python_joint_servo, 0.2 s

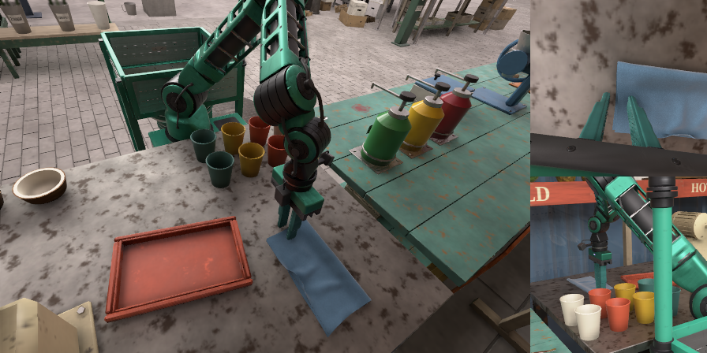R joints -45 39 -66 103 -51 42 -62, 827 -3 13, 4 0 -100, 100 -3 4, 30. Camera 1082 -288 558, -57 43 -70, 52 85 10
arm.servo_j([-0.784, 0.676, -1.159, 1.806, -0.896, 0.726, -1.089])
arm.gripper.move(0.030)

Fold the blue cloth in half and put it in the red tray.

arm.servo_j([-0.784, 0.678, -1.157, 1.812, -0.895, 0.721, -1.090])
arm.gripper.move(0.000)
